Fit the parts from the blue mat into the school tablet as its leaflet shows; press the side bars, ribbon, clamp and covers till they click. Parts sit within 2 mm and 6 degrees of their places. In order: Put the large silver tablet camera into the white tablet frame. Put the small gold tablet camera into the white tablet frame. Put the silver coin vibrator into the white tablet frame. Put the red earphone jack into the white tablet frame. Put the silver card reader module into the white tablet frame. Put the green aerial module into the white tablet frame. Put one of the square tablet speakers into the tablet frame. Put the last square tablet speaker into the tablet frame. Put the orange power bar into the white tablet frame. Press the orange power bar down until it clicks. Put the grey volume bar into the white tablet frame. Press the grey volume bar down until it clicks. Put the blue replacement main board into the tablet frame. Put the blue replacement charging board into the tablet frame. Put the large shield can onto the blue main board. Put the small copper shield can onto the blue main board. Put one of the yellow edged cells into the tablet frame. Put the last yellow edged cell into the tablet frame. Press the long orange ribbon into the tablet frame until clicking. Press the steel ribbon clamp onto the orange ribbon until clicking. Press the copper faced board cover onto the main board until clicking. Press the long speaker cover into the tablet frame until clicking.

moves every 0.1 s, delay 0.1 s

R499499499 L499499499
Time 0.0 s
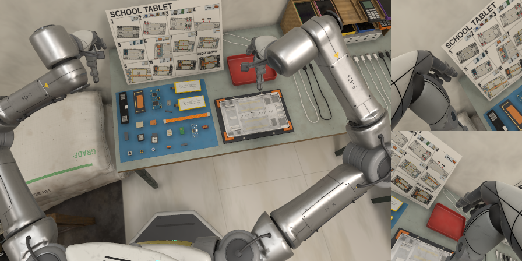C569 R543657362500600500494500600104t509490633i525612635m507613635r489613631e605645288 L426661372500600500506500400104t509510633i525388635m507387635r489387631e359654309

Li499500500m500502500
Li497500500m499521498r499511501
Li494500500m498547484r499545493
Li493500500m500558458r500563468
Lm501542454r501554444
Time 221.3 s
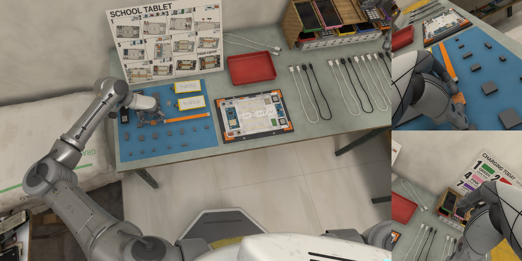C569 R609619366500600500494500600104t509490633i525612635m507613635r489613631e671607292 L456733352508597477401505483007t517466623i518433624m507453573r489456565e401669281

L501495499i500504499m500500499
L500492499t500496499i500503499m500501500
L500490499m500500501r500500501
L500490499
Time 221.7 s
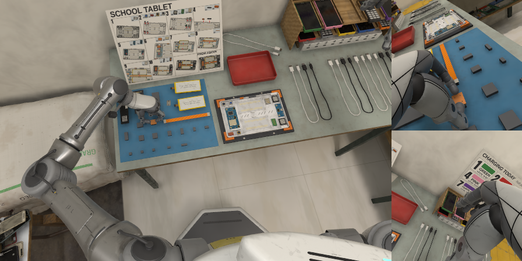C569 R609619366500600500494500600104t509490633i525612635m507613635r489613631e671607292 L456731352508597477401505483007t517465623i518433624m507452572r489455564e401668281

L500491499m500500501
hold
L500498499
hold
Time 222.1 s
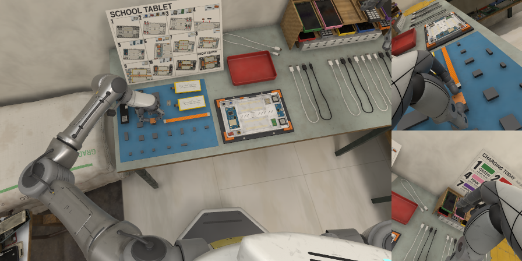C569 R609619366500600500494500600104t509490633i525612635m507613635r489613631e671607292 L456728352508597477401504483007t517465623i518432624m507453573r489455565e400667281

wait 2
L508496500
L517493501499500500500
L528493503
L538494505499500501500e514502519
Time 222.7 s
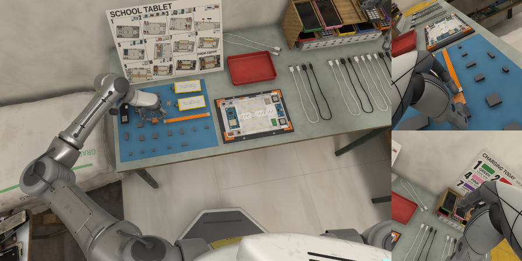C569 R609619366500600500494500600104t509490633i525612635m507613635r489613631e671607292 L460726352508597476401505483007t517465623i518432624m507453573r489455565e401667282

L546494506498500501500e518502523
L549494507
L551495506499500500500
L551496506499500500500
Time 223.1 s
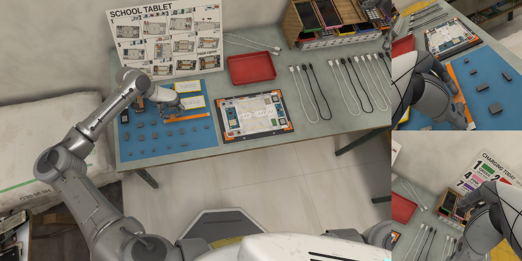C569 R609619366500600500494500600104t509490633i525612635m507613635r489613631e671607292 L479724355507596473401503483007t517465623i518432624m507453573r489455565e408668291

L550497506499500500500
L550497506499500501500
L550498506499499501500t501496498i501504498
L550500506499499500500e534503524
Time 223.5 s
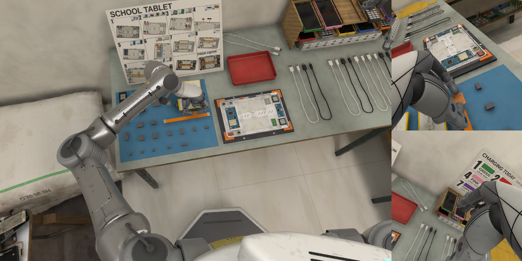C569 R609619366500600500494500600104t509490633i525612635m507613635r489613631e671607292 L501723358506596471401501484007t517465623i518432624m507453573r489455565e421671301

L549501507499500500500i501505498m500500499r500500499
L546502506499500500500
L540504504499500500500
L532506503499500500500
